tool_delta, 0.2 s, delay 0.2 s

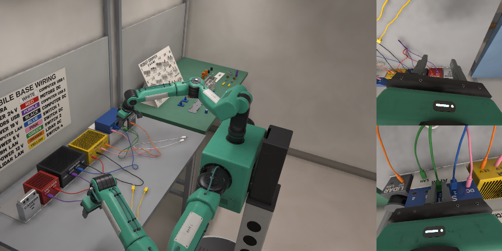R -297 1064 1651, -30 94 14, -39 1 -92, 14. L -283 1004 921, -30 91 28, -68 0 -73, 60. Base. Camera 1178, 5 53 85, 100 -9 0

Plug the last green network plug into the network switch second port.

R502500496499501500513 L485440514508501518499 B500500500
